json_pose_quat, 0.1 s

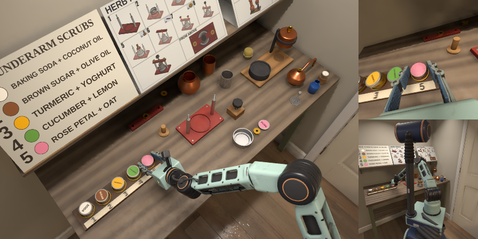R 358 664 45, 42 69 -59, 85 -52 0, 55. Base. Camera -103 410 1174, 51 14 -85, 26 -97 0
{"arm": {"position": [0.358, 0.664, 0.045], "rotation": [0.222, -0.778, -0.435, -0.395], "gripper": 0.055}, "base": [0.000, 0.000, 0.000]}

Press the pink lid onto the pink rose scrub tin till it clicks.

{"arm": {"position": [0.357, 0.664, 0.055]}}
